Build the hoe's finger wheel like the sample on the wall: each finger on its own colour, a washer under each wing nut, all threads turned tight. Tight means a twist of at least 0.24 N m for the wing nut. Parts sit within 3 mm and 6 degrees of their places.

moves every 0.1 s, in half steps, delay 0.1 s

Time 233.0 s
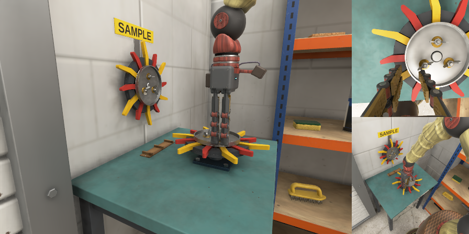C512 R528536374500600501550499587035e574380339

R497476503
R502476531
R498488562
R494508557
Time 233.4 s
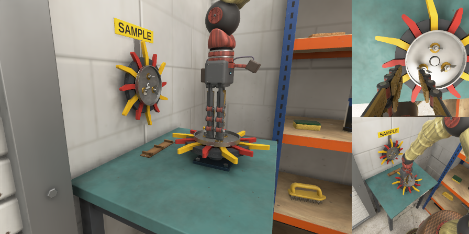C512 R527533380500600501549500587035e575380341

R498522530
R516516499
R537502479
R539494467
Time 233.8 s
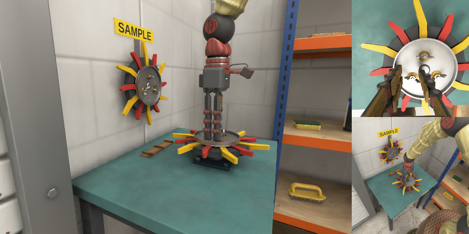C512 R529536383499600501549500587035e575381343

R529496462
R506498462
R487498464
R474500473
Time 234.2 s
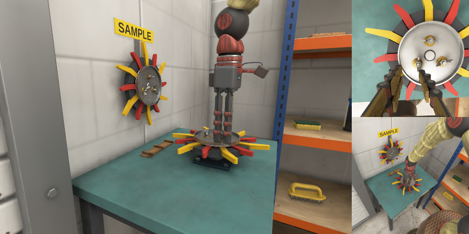C512 R532536376499600501549499587035e576379339

R466498487
R478488497
R497476503
R502476531
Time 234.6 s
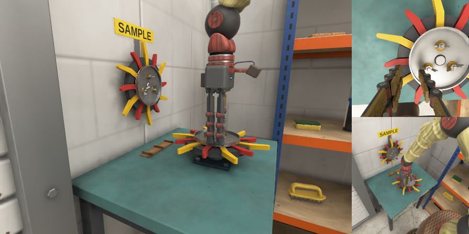C512 R527534374500600501549499587035e575379338

R498488562
R495506559
R496520531
R500516506
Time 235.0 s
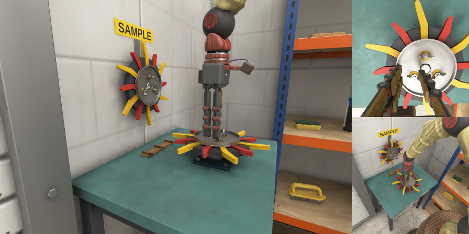C512 R526536385500600500549500587035e574382344

hold
hold
hold
R521498488
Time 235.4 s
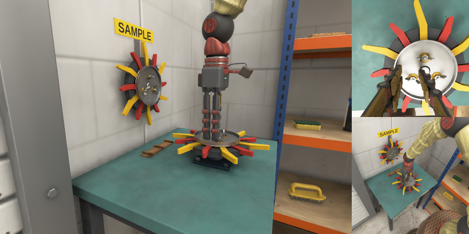C512 R526536384500600501549500587035e574382344

R537498479
R538496468
R525496462
R504498463
